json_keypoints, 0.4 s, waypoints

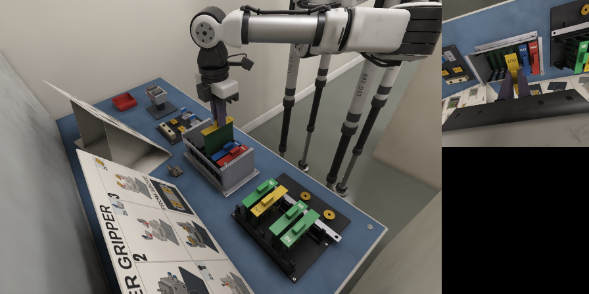R 678 29 191, 4 0 -100, 2 100 0, 11. Base. Camera 940 423 535, -39 -62 -68, -77 62 -12
{"arm": {"points": [673.4, 29.8, 310.5, 677.9, 13.8, 190.6, 678.6, 44.8, 190.5]}, "base": [0.0, 0.0, 0.000]}

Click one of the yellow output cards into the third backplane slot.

{"arm": {"points": [671.5, 29.3, 303.0, 676.1, 18.8, 183.1, 676.5, 38.9, 183.1]}, "base": [-0.2, -0.1, 0.000]}
